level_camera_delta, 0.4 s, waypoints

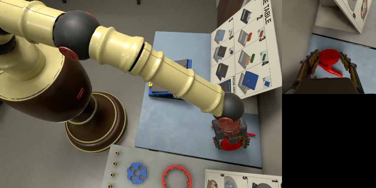R 246 750 112, 28 94 -19, -96 26 -14, 73. Camera 793, -12 91 41, 99 13 0

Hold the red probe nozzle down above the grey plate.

R499497500500500500482
